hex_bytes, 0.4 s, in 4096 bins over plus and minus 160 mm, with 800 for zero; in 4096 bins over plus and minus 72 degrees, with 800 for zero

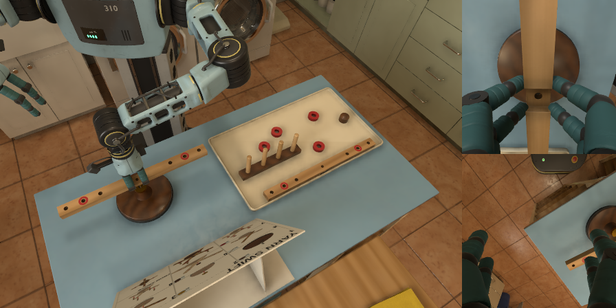R -528 583 526, 0 100 0, 100 0 -6, 112, tips 19 -66 131, 19 66 131, -19 66 131, -19 -66 131. L -257 772 431, 0 100 0, -48 0 88, 23, tips 19 19 130, 19 -21 131, -19 -21 131, -19 19 131. Base. Camera 1689, 0 83 55, 100 -1 0

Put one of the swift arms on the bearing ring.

8008008008008008000008008008008008008008008008008008008008007FB835800800800EB9800800800800800800800800800800800800800800800
